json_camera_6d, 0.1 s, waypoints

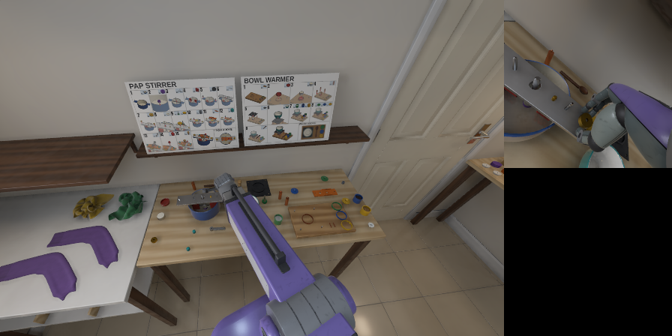R -141 134 997, 1 73 68, -15 -67 73, 29, tips 15 25 122, 24 69 123, 6 70 122, -8 31 78, -18 32 70. Base. Camera 892, 0 -73 -69
{"arm": {"position": [-0.141, 0.134, 0.997], "rotation": [-0.989, 0.109, -0.099, -0.147, -0.671, 0.727], "gripper": 0.029, "thumb": [0.015, 0.025, 0.122], "index": [0.024, 0.069, 0.123], "middle": [0.006, 0.070, 0.122], "ring": [-0.008, 0.031, 0.078], "little": [-0.018, 0.032, 0.070]}, "base": [0.000, 0.000, 0.000]}

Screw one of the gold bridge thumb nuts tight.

{"arm": {"position": [-0.142, 0.132, 0.997], "rotation": [-0.728, 0.466, -0.502, -0.685, -0.495, 0.534], "gripper": 0.028, "thumb": [0.015, 0.026, 0.122], "index": [0.024, 0.070, 0.123], "middle": [0.006, 0.070, 0.122], "ring": [-0.008, 0.031, 0.077], "little": [-0.018, 0.033, 0.070]}, "base": [0.000, 0.000, 0.000]}
